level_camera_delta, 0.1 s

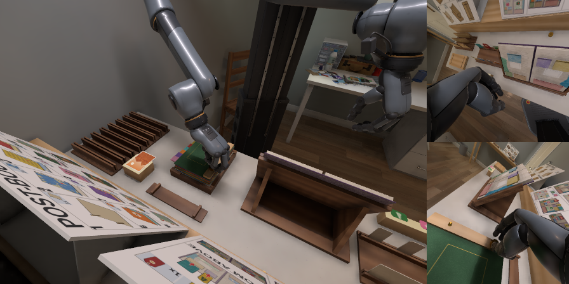R 35 427 414, 1 100 0, 79 -1 -61, 12, tips 16 35 122, 25 64 124, 6 64 124, -13 41 62. L 386 241 410, -13 90 42, -42 -44 80, 10, tips 17 -33 124, 25 -60 124, 6 -61 125, -14 -61 121. Base. Camera 513, 5 64 77, 100 -8 0

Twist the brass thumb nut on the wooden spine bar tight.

R497504501500459501518t501486501i501505500m500504500r500499504 L499500498500500500501t500500500i500500500m500501499r500500500 B500500500
